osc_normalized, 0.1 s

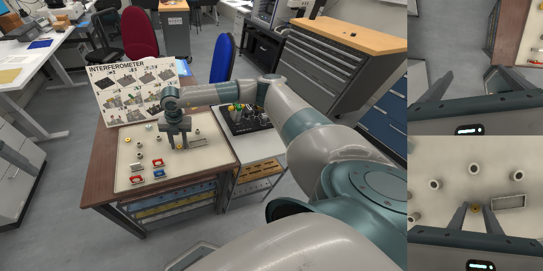R 577 -174 758, 0 0 -100, -50 -86 0, 44. L 561 331 937, 0 0 -100, -1 -100 0, 128. Camera 124 -39 1338, 58 -34 -74, -50 -86 0

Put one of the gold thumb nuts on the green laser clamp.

[0.002, -0.003, 0.000, 0.000, 0.000, 0.000, 0.94, 0.000, 0.000, 0.000, 0.000, 0.000, 0.000, -1.00]
